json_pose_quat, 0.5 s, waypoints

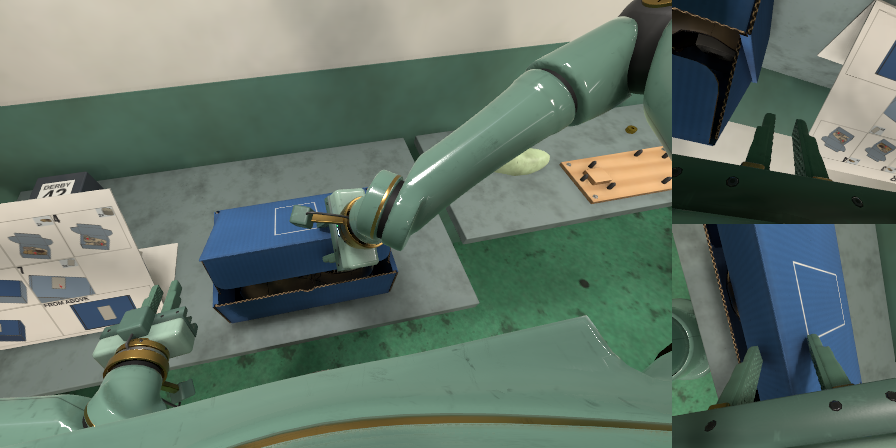R 354 -53 209, 38 31 -87, 92 0 40, 50. L 324 224 188, 90 3 -43, -6 100 -5, 20. Base. Head -12 57. Camera 91 -14 675, 53 -11 -84, -20 -98 0
{"right": {"position": [0.354, -0.053, 0.209], "rotation": [0.033, 0.662, 0.706, 0.251], "gripper": 0.050}, "left": {"position": [0.324, 0.224, 0.188], "rotation": [0.536, -0.040, 0.843, -0.006], "gripper": 0.020}, "base": [0.000, 0.000, 0.000], "head": [-0.202, 0.999]}

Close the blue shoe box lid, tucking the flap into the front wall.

{"right": {"position": [0.348, -0.052, 0.193], "rotation": [0.062, 0.651, 0.703, 0.278], "gripper": 0.049}, "left": {"position": [0.325, 0.224, 0.187], "rotation": [0.535, -0.039, 0.844, -0.006]}, "head": [-0.205, 0.998]}
